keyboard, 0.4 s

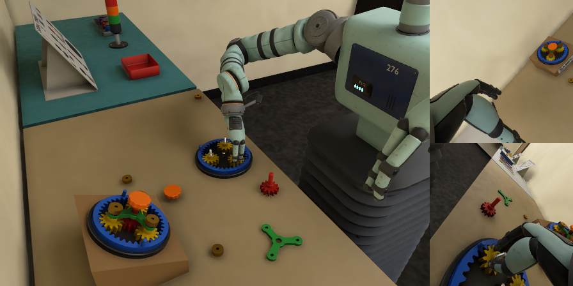R 62 586 733, 0 100 0, 2 0 -100, 13, tips 13 25 104, 18 50 105, 3 51 105. L 213 247 278, 0 100 0, 90 0 44, 81, tips 13 10 103, 18 -89 104, 3 -90 105. Base. Camera 620, 0 60 80, 100 0 0

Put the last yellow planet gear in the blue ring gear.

R> r30 s1 z13 thumb 0 -6 0 index 0 9 0 middle 0 8 0
